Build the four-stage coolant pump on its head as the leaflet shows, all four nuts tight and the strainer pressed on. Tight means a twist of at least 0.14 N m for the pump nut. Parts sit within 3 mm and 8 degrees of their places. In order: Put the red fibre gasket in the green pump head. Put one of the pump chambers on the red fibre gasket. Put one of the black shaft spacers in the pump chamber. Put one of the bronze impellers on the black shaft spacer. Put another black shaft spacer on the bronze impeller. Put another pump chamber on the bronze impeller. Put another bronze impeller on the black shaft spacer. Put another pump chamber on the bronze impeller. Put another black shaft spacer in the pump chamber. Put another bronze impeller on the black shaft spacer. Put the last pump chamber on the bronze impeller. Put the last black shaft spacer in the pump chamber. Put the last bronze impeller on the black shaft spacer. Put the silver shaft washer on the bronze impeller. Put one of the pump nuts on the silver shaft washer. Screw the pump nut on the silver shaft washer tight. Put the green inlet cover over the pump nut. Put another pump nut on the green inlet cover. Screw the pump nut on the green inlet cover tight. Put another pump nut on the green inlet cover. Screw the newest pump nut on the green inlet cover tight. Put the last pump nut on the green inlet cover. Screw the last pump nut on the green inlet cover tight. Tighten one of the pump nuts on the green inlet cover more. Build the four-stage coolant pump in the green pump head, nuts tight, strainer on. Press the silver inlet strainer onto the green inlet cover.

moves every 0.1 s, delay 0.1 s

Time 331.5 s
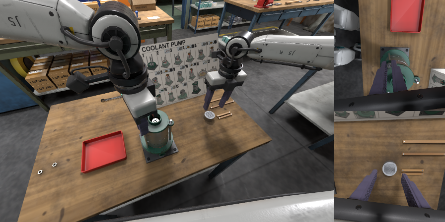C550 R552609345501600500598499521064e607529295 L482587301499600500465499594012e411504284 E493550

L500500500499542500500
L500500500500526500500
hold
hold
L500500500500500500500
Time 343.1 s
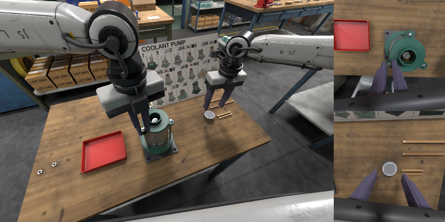C550 R552608345501600500598499521064e607529295 L482586302500600501586500550014e409512286 E493550

L500500500500500500509
hold
hold
hold
hold
L500498500
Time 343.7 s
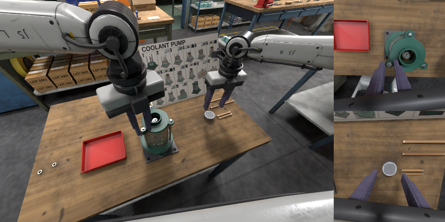C550 R552609345501600500598499521064e607529295 L482586302500600501586500550023e409512286 E493550

L500492500
L498485499
L491482498500495500500
L482484497500489500504
L471492497500484500500
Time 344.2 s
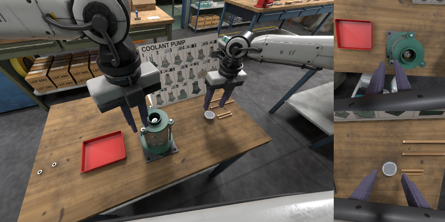C550 R552609345500600500598500521064e607529295 L478579301500600501582500557023e405509283 E493550

L464500496499481500500e470499480
L461503495499479500500
L461503494500479501500
L462503494500479501500
L463502495500479500500
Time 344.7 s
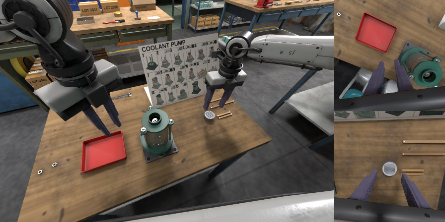C550 R552609345500600500598500521064e607529295 L459580298500600501557500582027e391510273 E493550

L462502495500479500500
L462503495500479501500e476506471
L464507495499480501500
L466511495499481501500
L468516494500483501500
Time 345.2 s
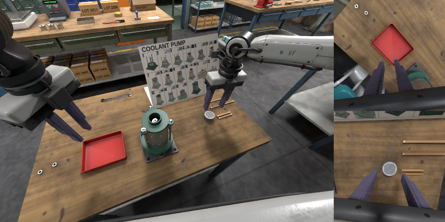C550 R552609345500600500598500521064e607529295 L438583295500600500521500598027e376515257 E493550

L469519495500485500500
L469521495500485500500
L469522495500484501500
L470522495500484501500
L470522495500485500500
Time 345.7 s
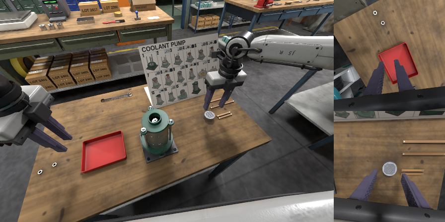C550 R552609345500600500598500521064e607529295 L421594292500600500490500599027e367524242 E493550

L469522494500485500500
L469521495500485501500
L469521496500485501500
L469522497500484500500
L469522496500484500500
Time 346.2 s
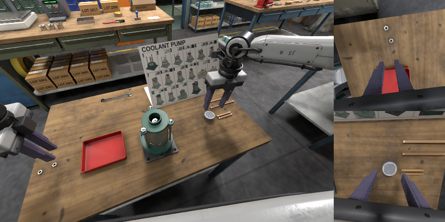C550 R552609345500600500598500521064e607529295 L404606290500600500461500592027e363532229 E493550

L470522495500486501500
L478523497501490501500
L487523499501494501500
L494519499500497500500
L498515500
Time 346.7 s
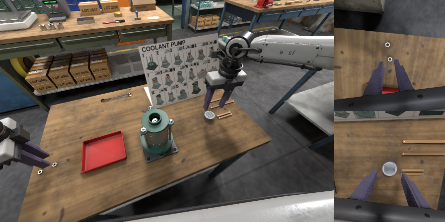C550 R552609345500600500598499521064e607529295 L392619288499600500444500583027e363536221 E493550

L500508500
hold
hold
hold
R496493498500506500503 L500502501
R492486495500513500494 L500504501500500500503
